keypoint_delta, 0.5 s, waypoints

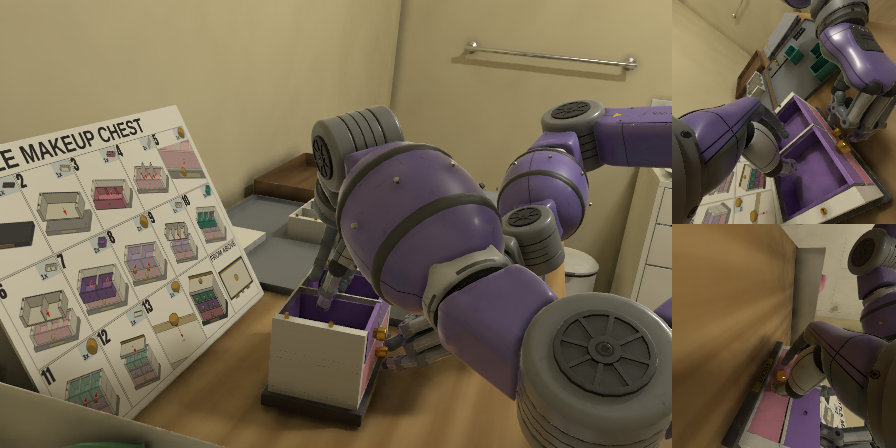R 102 382 690, -82 56 9, -12 -2 -99, 16, tips 15 25 125, 15 68 125, 6 44 74, -10 40 66. L 23 319 708, -25 97 6, -25 0 -97, 36, tips 15 -21 124, 21 -72 125, 4 -72 125, -12 -72 122. Base. Camera 426, 3 32 95, 100 -9 0

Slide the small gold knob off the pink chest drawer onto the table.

R494500501501500504500500495t500500500i500500500m500499500r500500500 L500513500500500496502500505t500500500i500500500m500500500r500500500 B500500500
